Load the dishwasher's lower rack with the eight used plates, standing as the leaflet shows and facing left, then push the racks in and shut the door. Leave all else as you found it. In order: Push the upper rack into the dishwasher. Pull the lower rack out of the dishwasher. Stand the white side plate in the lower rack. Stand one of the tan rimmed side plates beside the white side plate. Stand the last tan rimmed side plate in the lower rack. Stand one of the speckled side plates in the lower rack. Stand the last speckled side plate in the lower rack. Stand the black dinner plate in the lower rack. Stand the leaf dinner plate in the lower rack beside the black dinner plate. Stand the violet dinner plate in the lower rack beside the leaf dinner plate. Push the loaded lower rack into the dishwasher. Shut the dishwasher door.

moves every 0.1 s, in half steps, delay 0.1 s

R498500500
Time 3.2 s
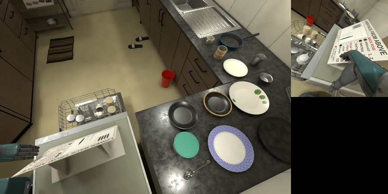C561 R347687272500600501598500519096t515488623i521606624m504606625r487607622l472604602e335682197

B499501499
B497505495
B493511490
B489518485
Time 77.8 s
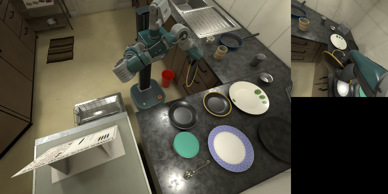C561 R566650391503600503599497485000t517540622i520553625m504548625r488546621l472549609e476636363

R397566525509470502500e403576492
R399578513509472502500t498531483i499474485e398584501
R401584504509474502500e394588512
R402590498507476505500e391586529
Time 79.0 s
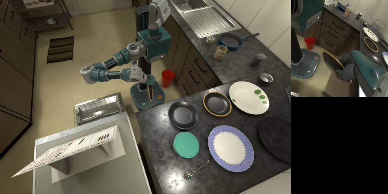C561 R505704386489599511595507531000t517540623i520553625m504548625r488547621l472549609e414674387

R412588476494488511500e458494577
R409586472494490511500e464492570
R407584469492492512500e473488562
R408584466492492512500
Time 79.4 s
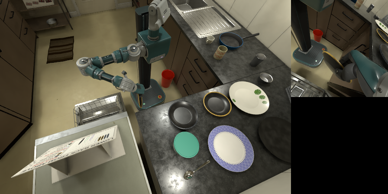C561 R485723380481598507591515538000t516540623i520553625m504548625r488547621l472549609e404673403

R411584468490492512500
R412584466490492512500
R412584466490494512500t496531483
R410586466488494510500
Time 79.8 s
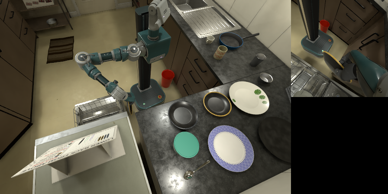C561 R465741372473596500588525541000t516540623i520553625m504548625r488547621l472549609e401670411

R407588469488494510500
R405588471488494512500
R407586469488496512500e501508494
R409584468488496510500
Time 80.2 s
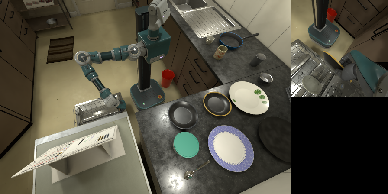C561 R445760364465593491583535542000t516540623i520553625m504548625r488547621l472549609e401668413

R409582470487496508500
R416584473489496508500
R423584472489498508500
R436578475491498506500
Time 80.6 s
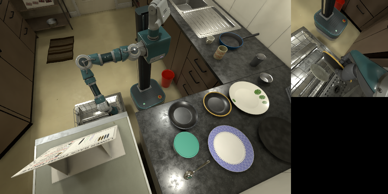C561 R425779357460590483580543541000t516540623i520553625m504548625r488547621l472549609e402671409

R447568479493498503500
R462556483
R471546489496500503500
R482530493t496531484m501487491
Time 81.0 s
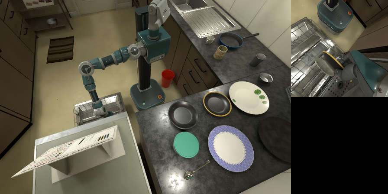C561 R415793353458588479579547540000t516540623i520553625m504548625r487547621l472549609e405676402

R489516498
R498506498
hold
hold
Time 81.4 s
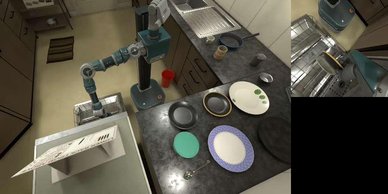C561 R413797352457588479578548540000t516539623i520552624m505548625r487547621l472549609e406678399

R500496502
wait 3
R504496501
hold
hold
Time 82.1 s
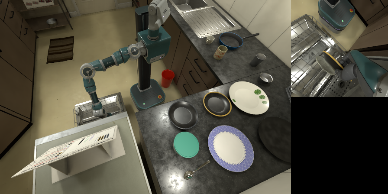C561 R413796352457588479578548540000t516539623i520552624m505548625r487547621l472549609e406678399

hold
R495510507500492500500
R490522512500484500500
R490528512500484500500
R492532510500486500500
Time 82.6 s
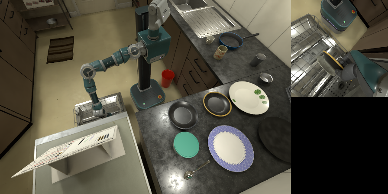C561 R412799352459588476576548544000t516539623i520552624m505548625r487547621l472549609e407679398

R497538507
R501544504
R505546503
R503548504
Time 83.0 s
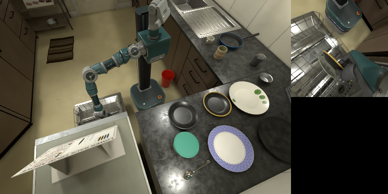C561 R411807353460588474573547549000t516539623i520552624m505548625r487547621l472549609e409684394

R503548504e525538473
R505548503e527540472
R511548502
R513550506
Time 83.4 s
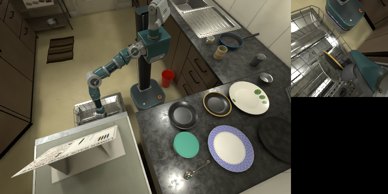C561 R411818354460588474573547549000t516539623i520552624m505548625r487547621l472549609e414691389

R514548508
R514548508
R513542506
R509536504
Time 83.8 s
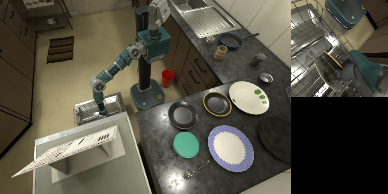C561 R413829355460588474573547549000t516539623i520552624m505548625r487547621l472549609e419701386

R496526501
R483518497
R473518499t497533482i498477487m500488492e509536515
R471518497t498527488i499484491m500492495r500499500e507538517
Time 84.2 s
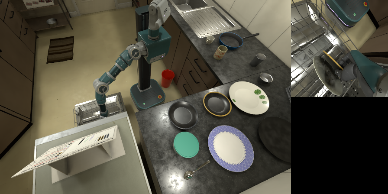C561 R413834353460588473573548548000t515537624i520550624m505547624r488546621l472549609e422707386

R482514503t499511497i500495498m500498499r500501500e506528511
R499508506t500502500i500502501m500502501l500501500e505514505
R508504511t500501499i500503500m500503501r500503500l500502500
R512502510t500502499i500504501m500504501r500503500l500503500
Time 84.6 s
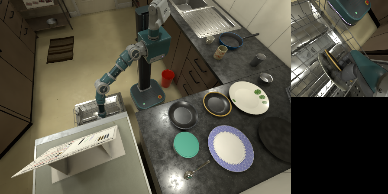C561 R408836352460588474573548548000t514533625i521549623m505545623r488546620l472549609e423711388

R512498508t501501499i500504500m500504501r500504500l500503500
R509494504t501497500i500507501m500509501r500508501l500507500
Rt501491499i500515501m500514500r500514501l499516500
Rt501490500m499514500r500517501l500513500
